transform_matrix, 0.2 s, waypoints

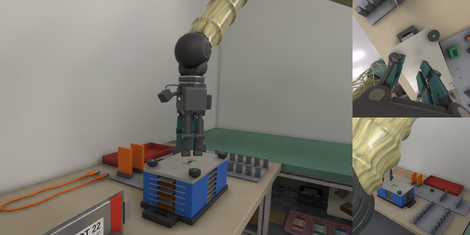R 720 43 985, 0 0 -100, 49 -87 0, 40. Base. Camera 596 612 1130, 27 -96 -13, -96 -27 3
matrix: 0.872 0.490 0.002 0.720 0.490 -0.872 0.000 0.043 0.001 0.001 -1.000 0.985; gripper: 0.040
base: 0.000 0.000 0.000

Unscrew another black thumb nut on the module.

matrix: 0.904 0.427 -0.002 0.704 0.427 -0.904 0.009 0.071 0.002 -0.009 -1.000 0.984
